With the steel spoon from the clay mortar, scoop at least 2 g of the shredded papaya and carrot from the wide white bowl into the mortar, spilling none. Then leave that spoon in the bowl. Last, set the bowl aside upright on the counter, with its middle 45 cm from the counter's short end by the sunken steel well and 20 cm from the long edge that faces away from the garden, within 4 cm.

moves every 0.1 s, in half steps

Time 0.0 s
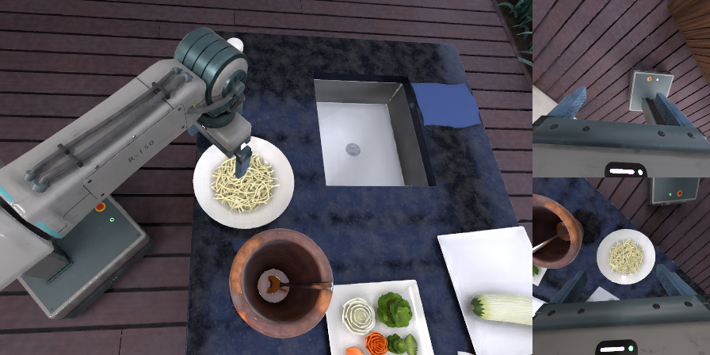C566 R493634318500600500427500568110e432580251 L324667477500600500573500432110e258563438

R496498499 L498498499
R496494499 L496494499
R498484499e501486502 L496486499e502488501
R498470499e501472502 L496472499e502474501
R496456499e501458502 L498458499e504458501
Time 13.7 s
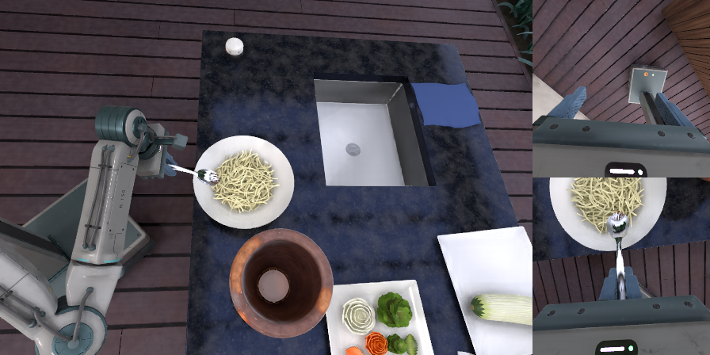C566 R462688332527596505503504400012e435661244 L324624477500600500573500432110e258520438

R447538497490470497500
R463524498494480498500
R480512496
hold
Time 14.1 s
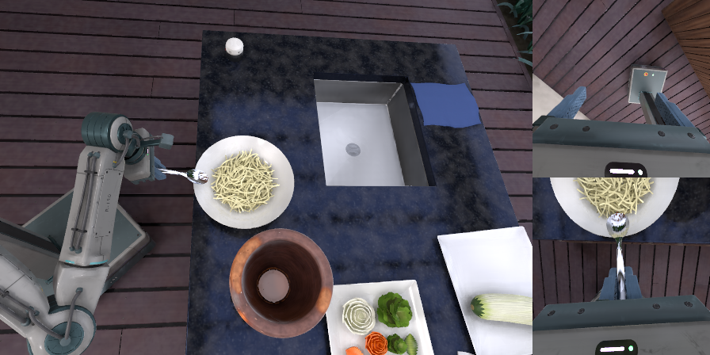C566 R456693332527596505515500401012e426669245 L324624477500600500573500432110e258520438

hold
hold
hold
hold
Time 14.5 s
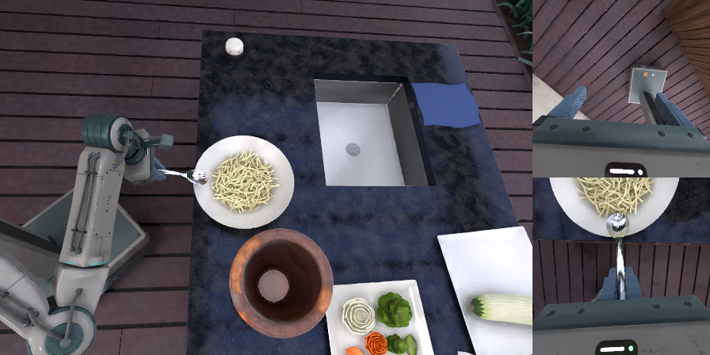C566 R456693332527596505515501401012e426669245 L324624477500600500573500432110e258520438

hold
R498498499499500498500
hold
hold
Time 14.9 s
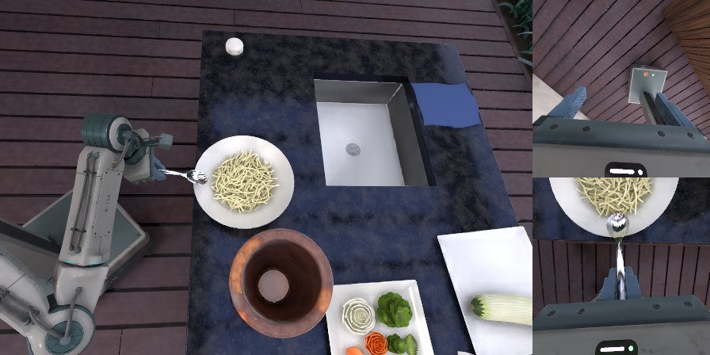C566 R456693332528596504515500401012e426670246 L324624477500600500573500432110e258520438

R501498498
hold
hold
hold
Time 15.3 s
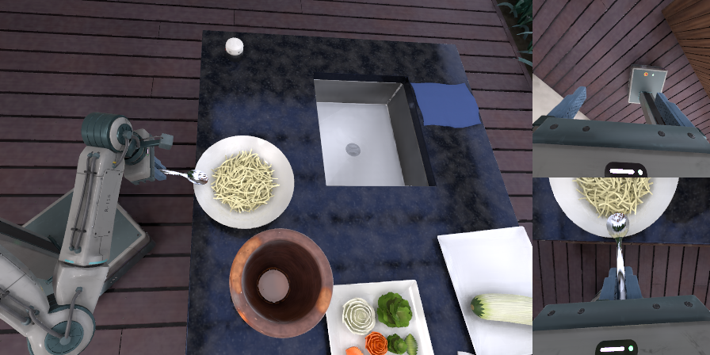C566 R456693332528596504515500401012e426670246 L324624477500600500573500432110e258520438

R501502498
R502508499
R506518500502498501500
R510526501
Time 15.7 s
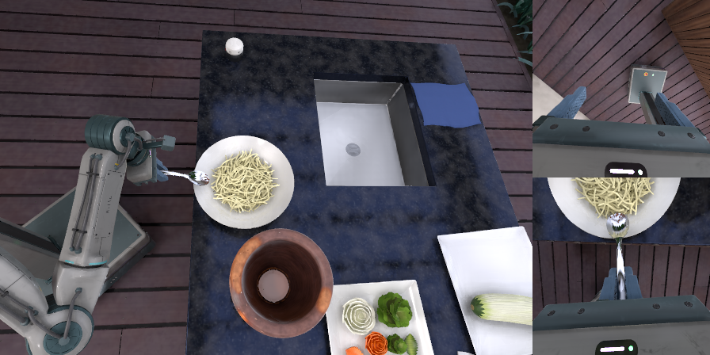C566 R457696332527596504516500401012e425670245 L324624477500600500573500432110e258520438

R515536500
R518542501
R525540501501500498500
R529536502
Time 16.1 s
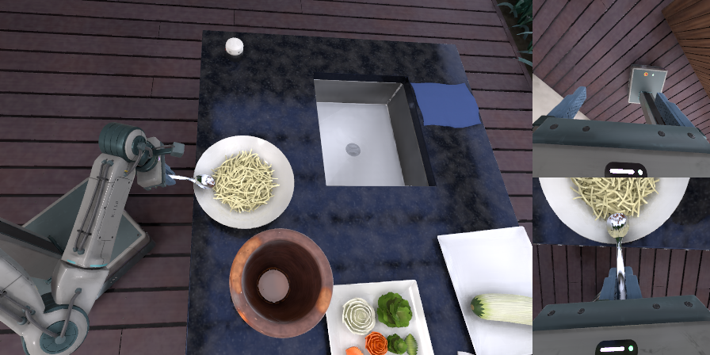C566 R461703332527596505516501401012e421673246 L324624477500600500573500432110e258520438

R534532504501500496500
R536528504501498496500
R540524506502498494500
R542522506500500494500
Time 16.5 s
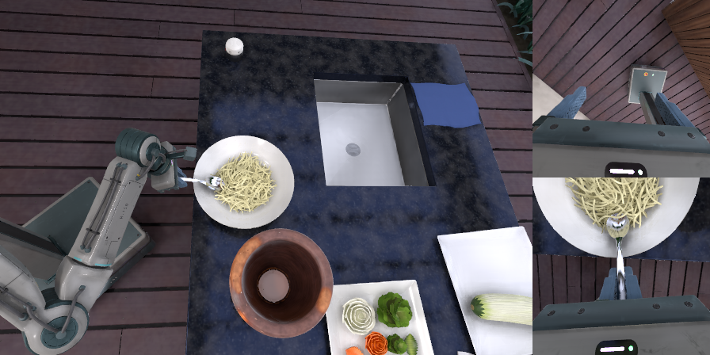C566 R468708333529595506517501401012e420676248 L324624477500600500573500432110e258520438

R542522506500500494500
R540522506500500494500
R540520506502500492500
R542520506503500490500
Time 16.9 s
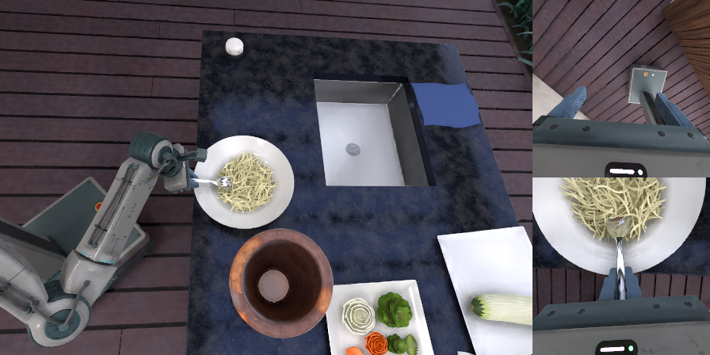C566 R475712335533594506517500401012e419679251 L323624477500600500573500432110e258520438

R543518504503500488500
R543518504502500486500
R543516504503500484500
R542514506503502484500
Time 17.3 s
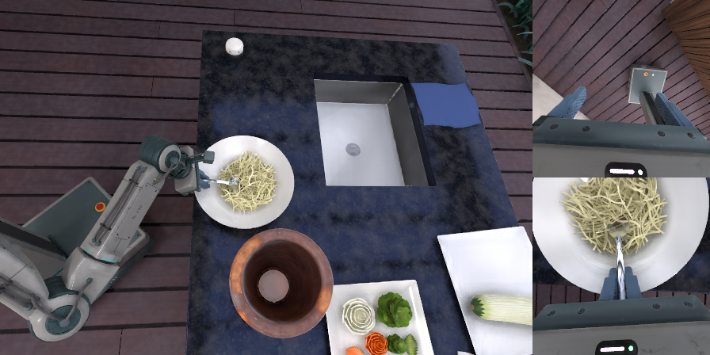C566 R483716336541591507517501401012e418681253 L323624477500600500573500432110e258520438

R542512506503500484500
R542510506503500482500
R538506505504500480500
R532502503503500476500
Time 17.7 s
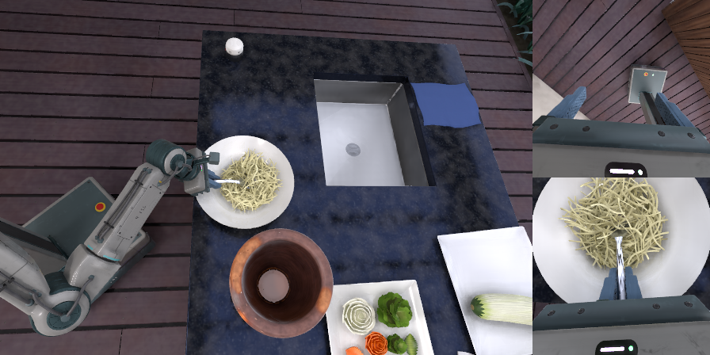C566 R490718337550586509516501401012e416683256 L324624477500600500573500432110e258520438

R522496502504500472500
R514492502505500468500
R508484500506500466500
R502480499505500468500
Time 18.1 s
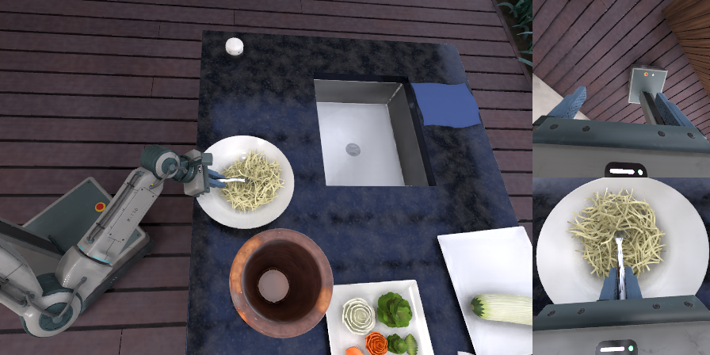C566 R493717338565575511517500401012e411686255 L324624477500600500573500432110e258520438

R498476499504500472500
R496470499505500476500
R494466498504500478500
R494462498504500480500
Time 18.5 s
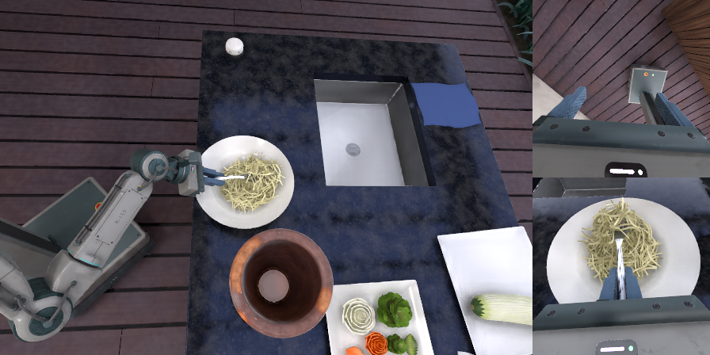C566 R493712338575564513517501401012e406686253 L324624477500600500573500432110e258520438

R492456498503502484500
R492450498502502486500
R490440497
R490434499500502494500
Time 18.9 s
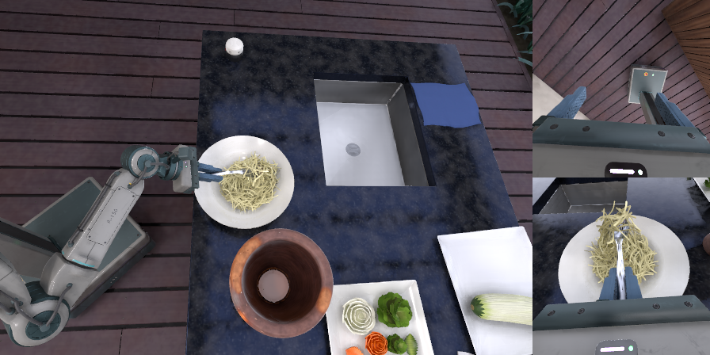C566 R491703337580559513516500401012e406685251 L324624477500600500573500432110e258520438

R490428499501504496500
R490428499501504498500
R488426497
R488426497500504500500
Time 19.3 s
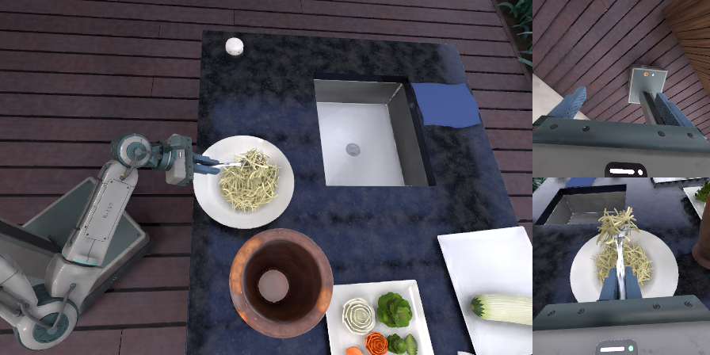C566 R490691337581558512514500401012e412682250 L324624477500600500573500432110e258520438

R488426499501504498500
R490426499
R490432499501502498500
R490438497501502498500
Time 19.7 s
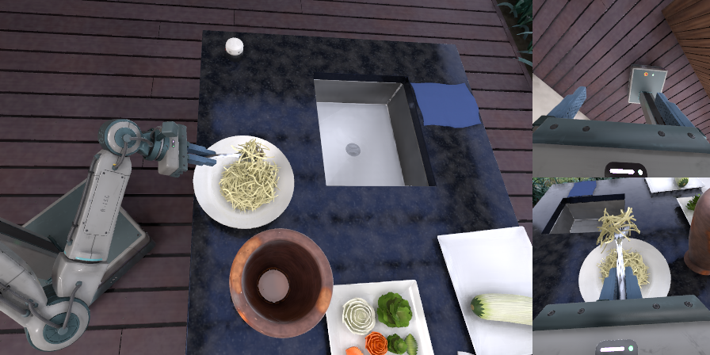C566 R488679337581557510512501401012e419678250 L324624477500600500573500432110e258520438

R492456498
R494468498
R496482499500502500500
hold
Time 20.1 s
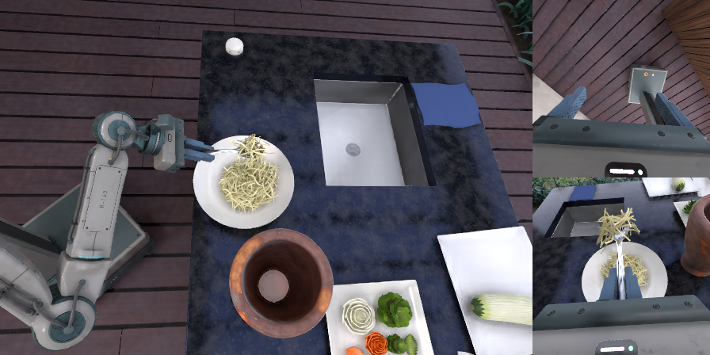C566 R487674337582557509511501401012e423675250 L324624477500600500573500432110e258520438

hold
hold
hold
hold
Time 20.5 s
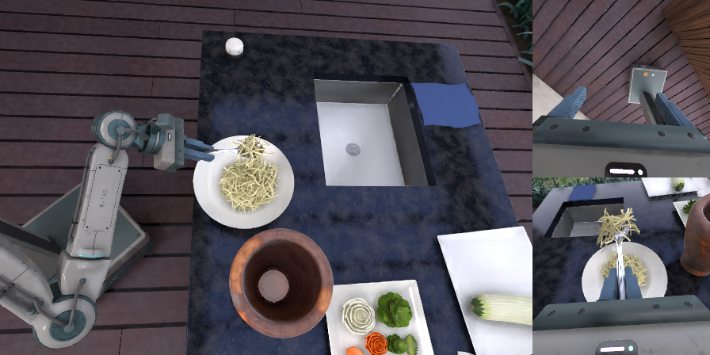C566 R487674337582557509511501401012e423676251 L324624477500600500573500432110e258520438

R499494496
R502490494500504500500
R505480489498508499500
R511472484498512499500
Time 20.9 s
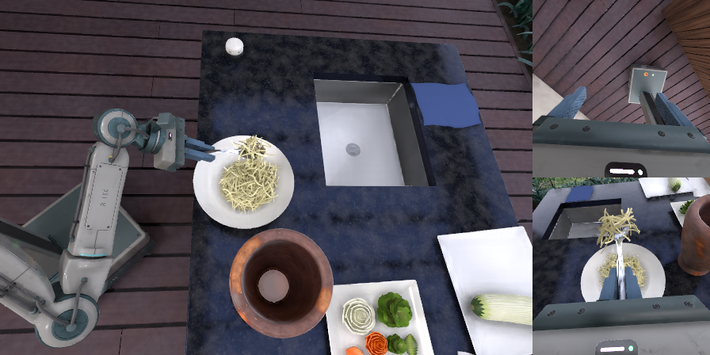C566 R488672336582557507508500400012e424675251 L324624477500600500573500432110e258520438

R516464475501516498500
R522456469501518498500
R528448460500522500500
R534444454500524500500
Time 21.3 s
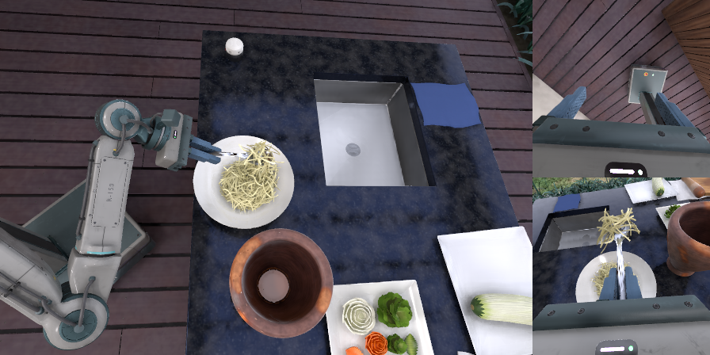C566 R493664331582557497496500400012e431669251 L324624477500600500573500432110e258520438

R540442449500526500500
R544442444499526498500
R544444442498528499500
R545448438499528498500
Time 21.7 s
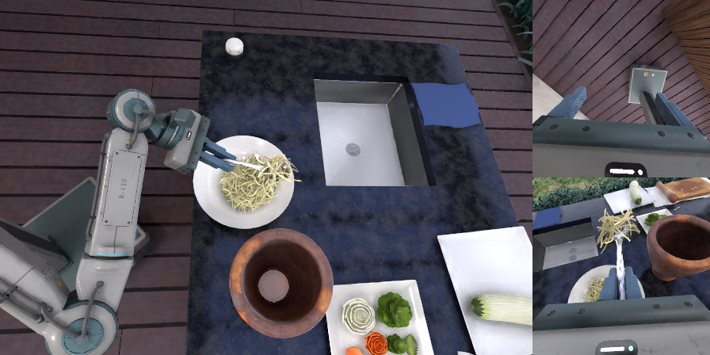C566 R501655322581557484480500402012e441655247 L324624477500600500573500432110e258520438

R546456436501530498500
R546462434501530498500
R543468431501534498500
R540476426501536498500
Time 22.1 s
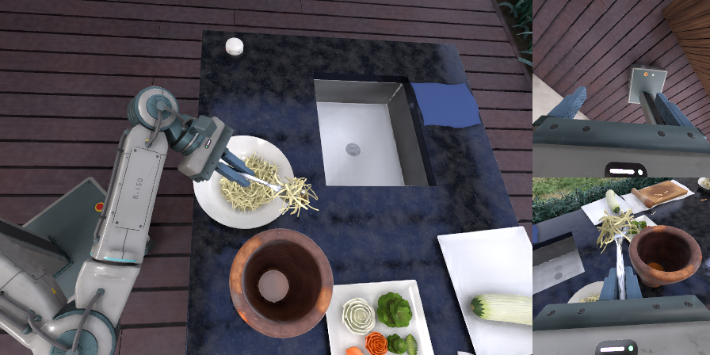C566 R510649310576556468461501408012e447640242 L324624476500600500573500432110e258520438

R535486425501536498500
R529496421499538498500
R521508423499536498500
R514516425501536498500
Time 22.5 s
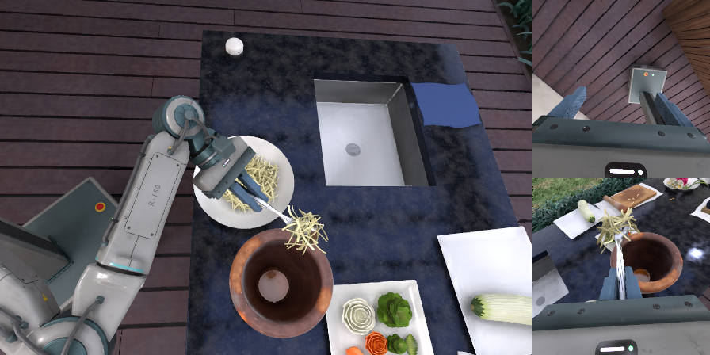C566 R515650297568556452442501419012e448631239 L324624477500600500573500432110e258520438

R507520433500532500500
R503522440500528500500
R500522452500522500500
R496520463500516500500
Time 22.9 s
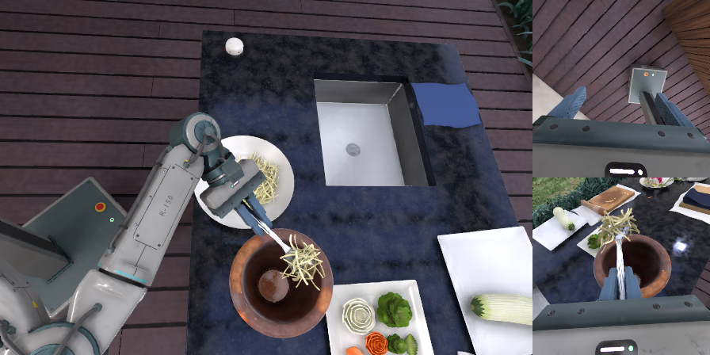C566 R517654287559556442429501430012e448624236 L324624476500600500573500432110e258520438

R495514476500512500500
R494508484
hold
hold
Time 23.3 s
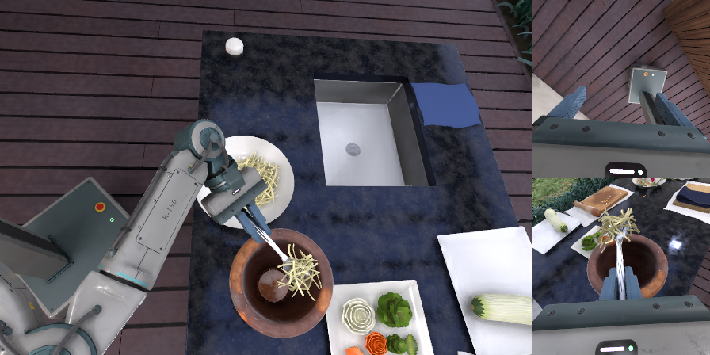C566 R517656285557556439426501432012e448622236 L324624476500600500573500432110e258520438

R494498498
hold
hold
hold
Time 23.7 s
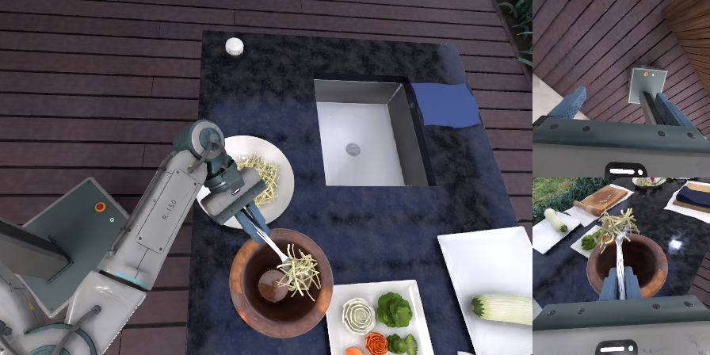C566 R516657285557556439426501432012e448622235 L324624476500600500573500432110e258520438

hold
hold
R495494496
hold
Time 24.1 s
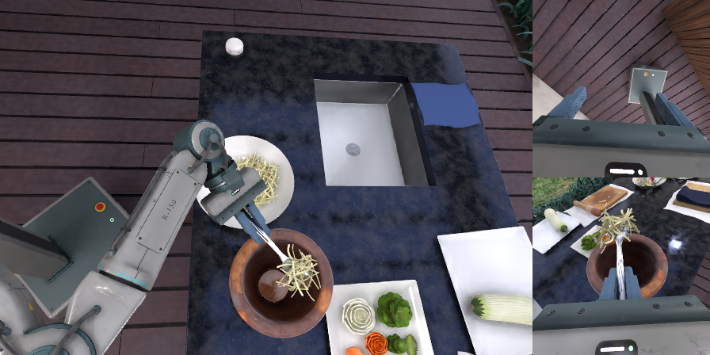C566 R516656285557556439426501432012e448621235 L324624476500600500573500432110e258520438

hold
hold
R496506499501500502500
R494518498503502505500
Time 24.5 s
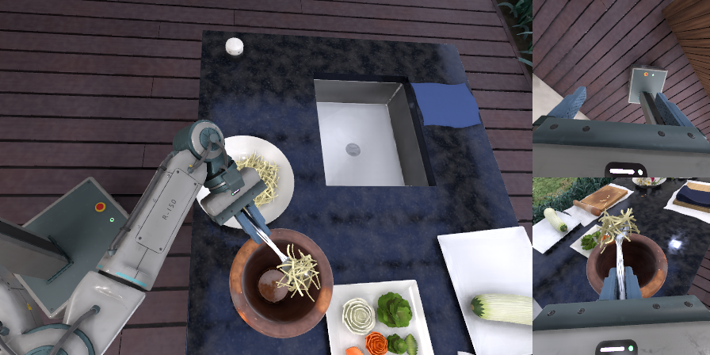C566 R516657285556557439426501432012e448620235 L324624477500600500573500432110e258520438

R494534498505504512500
R497544497509504517500
R499548498515506525500
R502544499521508529500
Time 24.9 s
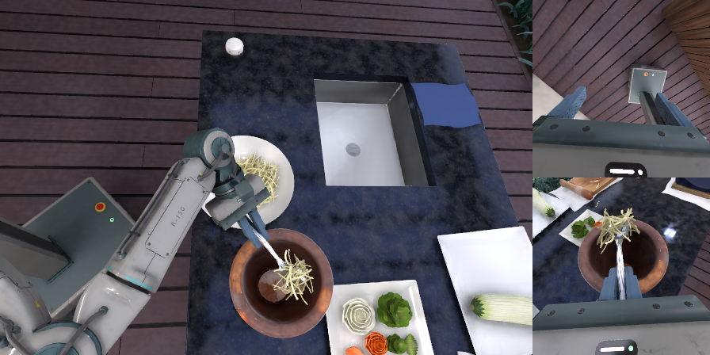C566 R516665284547567442424496435012e447628236 L324624476500600500573500432110e258520438

R504536499526508533500
R507530498528508533500
R509524496530508532500
R510522495532508532500
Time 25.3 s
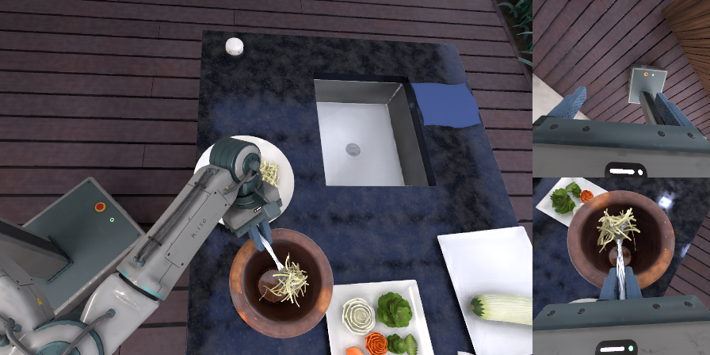C566 R518672284528584453422491438012e448627237 L324624477500600500573500432110e258520438

R510520493533508530500
R511520491533506530500
R510518488533506529500
R510518486535504529500
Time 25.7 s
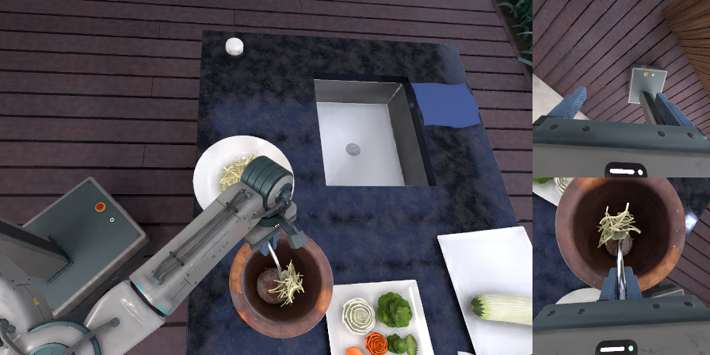C566 R521676283509595470422488439012e449623237 L324624476500600500573500432110e257520438

R509516484536502527500
R509516484536502525500
R508510481537502523500
R508508481537500523500
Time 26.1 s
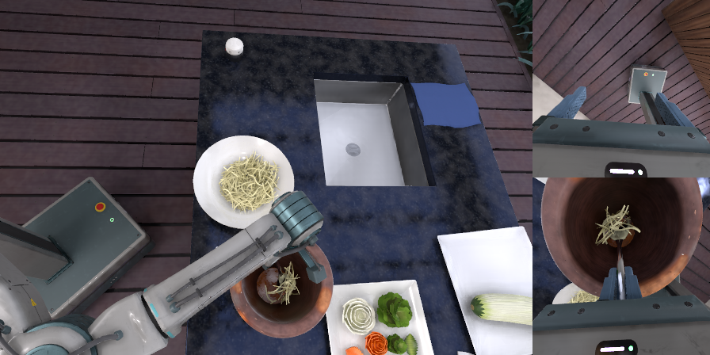C566 R523679280492599493423490437012e450620237 L324624476500600500573500432110e257520438

R506502479537498521500
R501498482537498521500
R499490483534498518500
R496486486530496517500
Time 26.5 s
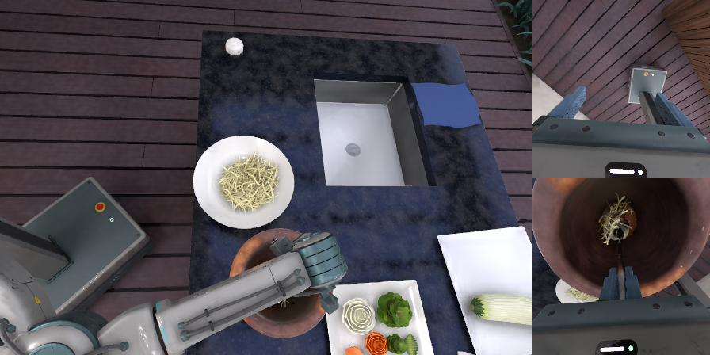C566 R524679277479597515425494434012e450622238 L324624476500600500573500432110e257520438

R495484490523496513500
R493486494514498508500
R495490496507498504500
hold
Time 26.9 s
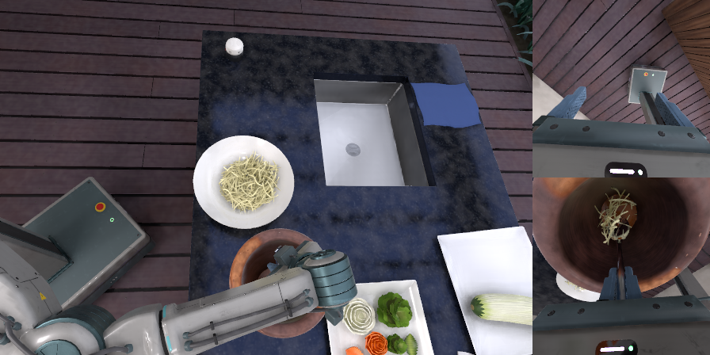C566 R524678275474594523426496432012e451624239 L324624476500600500573500432110e257520438

hold
hold
hold
R496498501496502499500
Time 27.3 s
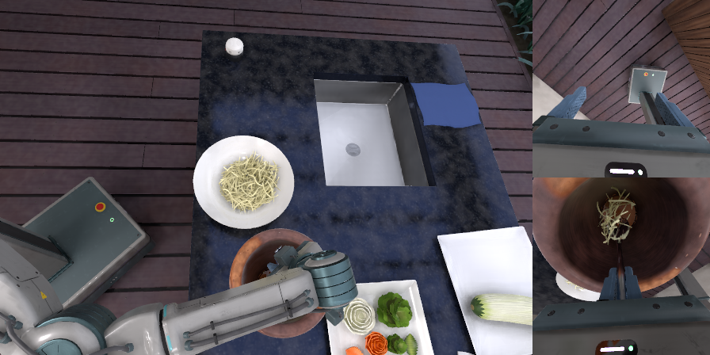C566 R524678275474594523426496432012e451625240 L324624476500600500573500432110e257520438

R495502503493502496500
R494506507486502492500
R495508509479502487500
R494506513472502483500
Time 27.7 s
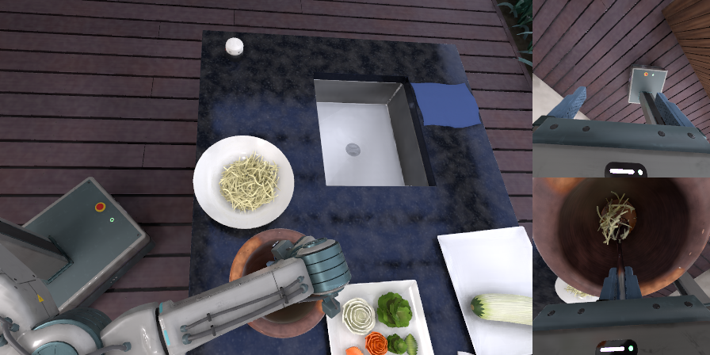C566 R524680277479597514425494434012e450623239 L324624476500600500573500432110e257520438

R492502514468504480500
R489494516464502479500
R487488517465502477500
R487482517465500477500
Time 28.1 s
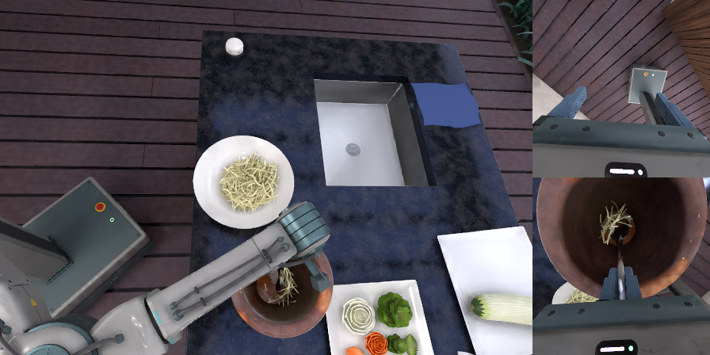C566 R523679280492599493423490437012e450620237 L324624476500600500573500432110e257520438

R485480516466500475500
R483480516466498475500
R481478513466498475500
R482474511466496473500
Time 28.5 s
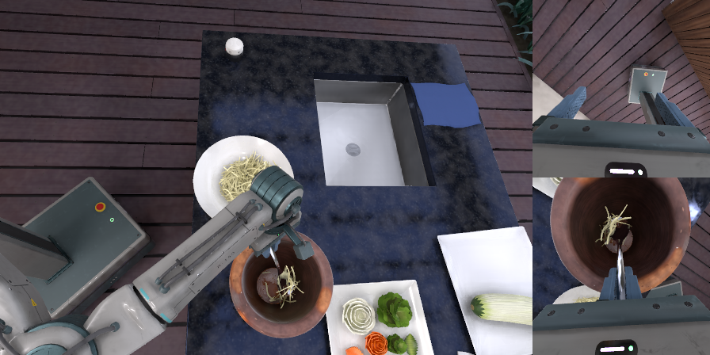C566 R521676282507596472422488438012e449621237 L324624476500600500573500432110e258520438

R483472509467496471500
R481472509469494470500
R481472507469494470500
R482470505469492470500
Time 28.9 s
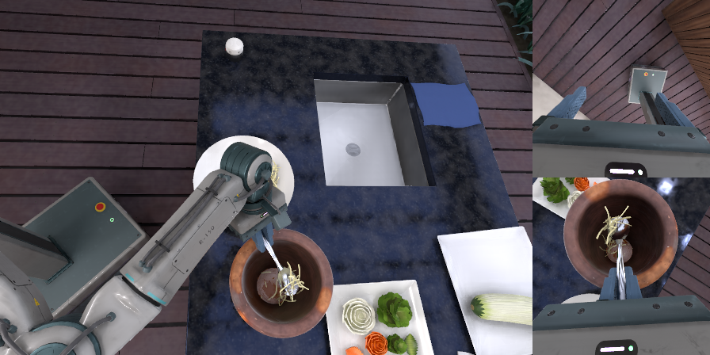C566 R518672284526586455422490438012e449624237 L324624476500600500573500432110e258520438

R482468503472492469500
R485464502472492467500
R487456500474492467500
R490454499478494469500
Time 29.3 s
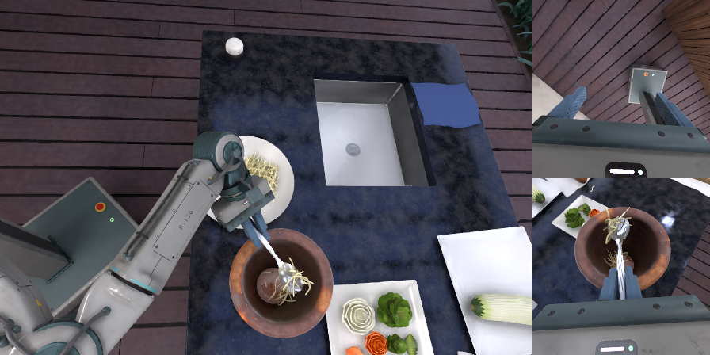C566 R517666285544570444424495435012e448627237 L324624476500600500573500432110e258520438

R494452498481494472500
R495460496485496479500
R496470499492496485500
R496482499496498493500
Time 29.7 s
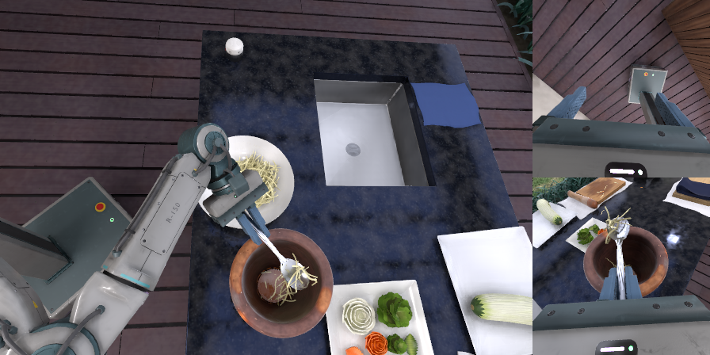C566 R516660285554560440426500433012e448626236 L324624476500600500573500432110e258520438

hold
R497496497498500499500
hold
hold
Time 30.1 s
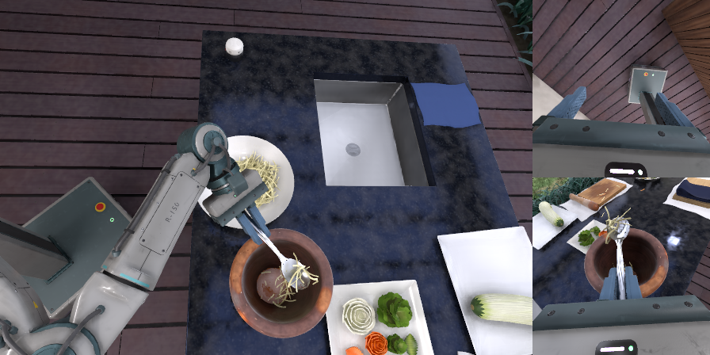C566 R516659285554559440426500433012e448626236 L324624476500600500573500432110e258520438

hold
hold
hold
hold
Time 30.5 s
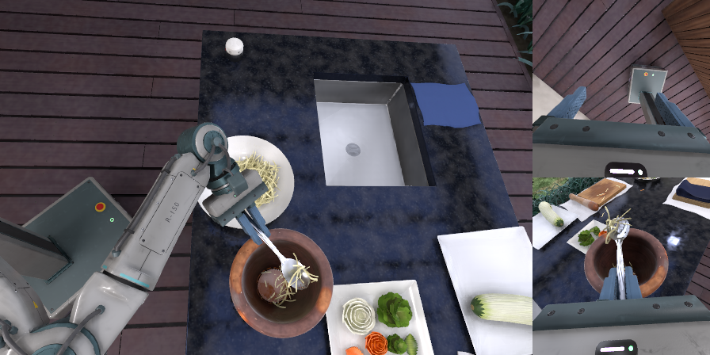C566 R516659285554559440426499433012e448626236 L324624476500600500573500432110e258520438

hold
R496494505501498498500
R497492512501494498500
R495490526500486500500
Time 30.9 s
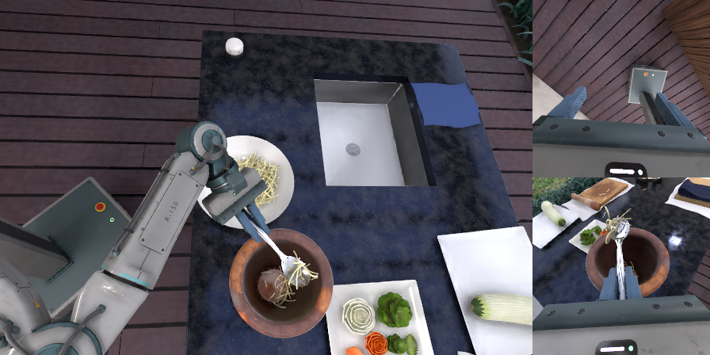C566 R516659286555559441427500431012e447627236 L324624476500600500573500432110e258520438

R492488541498478499500
R486488561500472500500
R482490574501466498500
R477494585501462498500
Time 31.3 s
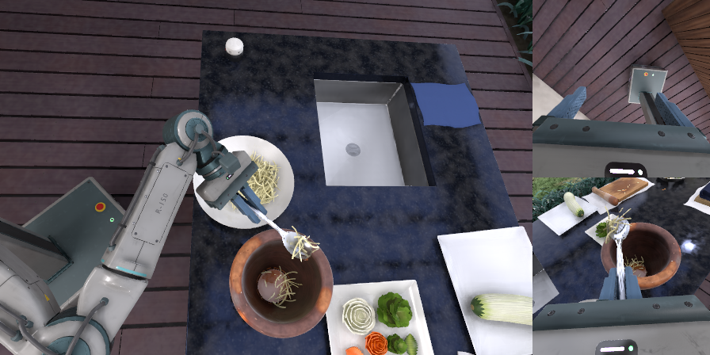C566 R515658297565559452440500420012e447636239 L324624476500600500573500432110e258520438

R471504592501460498500
R463516591500464500500
R459524590500466500500
R454536585501470502500
